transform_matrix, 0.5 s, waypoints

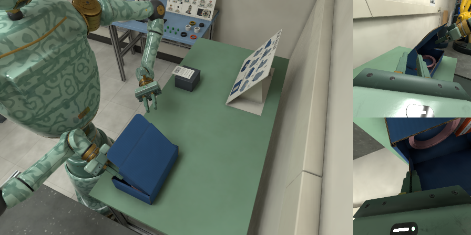R 402 -113 918, 82 6 -56, -3 100 6, 2. L 349 178 979, 67 -74 -6, -71 -62 -33, 24. Base. Camera 772 -327 1726, -32 54 -78, 87 50 -1
right matrix: -0.566 -0.028 0.824 0.402 0.031 0.998 0.056 -0.113 -0.824 0.057 -0.564 0.918; gripper: 0.002
left matrix: -0.208 -0.712 0.670 0.349 -0.263 -0.619 -0.740 0.178 0.942 -0.330 -0.058 0.979; gripper: 0.024
base: 0.000 0.000 0.000

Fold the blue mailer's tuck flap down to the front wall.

right matrix: -0.575 -0.029 0.817 0.402 0.035 0.998 0.059 -0.113 -0.817 0.062 -0.573 0.917; gripper: 0.004
left matrix: -0.454 -0.782 0.427 0.353 -0.207 -0.374 -0.904 0.168 0.867 -0.499 0.008 0.993
